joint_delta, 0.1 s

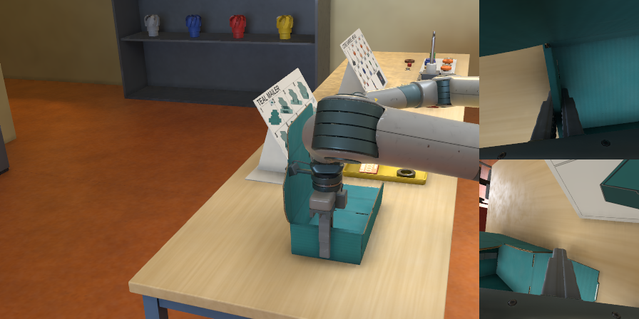R joints 65 60 -70 106 -74 53 -141, 607 -204 817, 18 70 -69, -1 -70 -71, 0. L joints 112 32 -124 117 97 -63 77, 526 157 804, 0 0 -100, -1 -100 0, 9. Torso joints 578. Base. Camera 282 1271 1511, 35 -86 -38, -93 -35 -5

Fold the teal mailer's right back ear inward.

R494469503472498479498500 L500500500500501499499495 B500500500
